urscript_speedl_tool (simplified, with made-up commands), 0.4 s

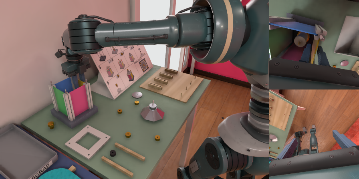R 580 231 910, 0 100 0, 99 0 15, 110. L -243 492 774, 0 100 0, 63 0 78, 22. Base. Camera 614, 0 55 83, 100 0 0

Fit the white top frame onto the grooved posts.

right: speedl(in_tool([0.000, 0.000, 0.000, 0.00, 0.00, 0.00]), a=5)
right: rq_move(0)
left: speedl(in_tool([-0.001, 0.001, -0.033, 0.00, 0.00, 0.00]), a=5)
left: rq_move(204)
set_base([0.000, 0.000, 0.000])
